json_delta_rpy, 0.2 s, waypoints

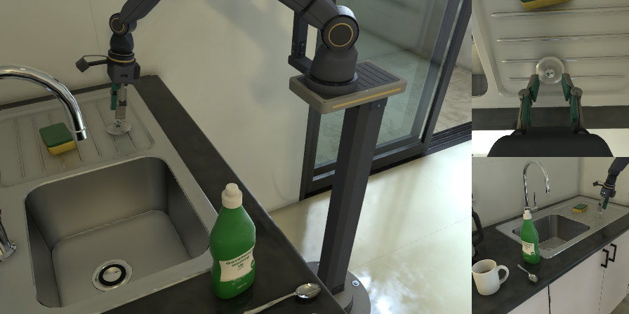R 592 -263 907, 22 0 -97, 0 -100 0, 42. Camera 742 760 1473, -35 -72 -59, -90 44 -1

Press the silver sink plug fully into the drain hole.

{"arm": {"position": {"x": 0.5, "y": 0.3, "z": -1.3}, "rotation": {"roll": 0.0, "pitch": -0.1, "yaw": 0.0}}}
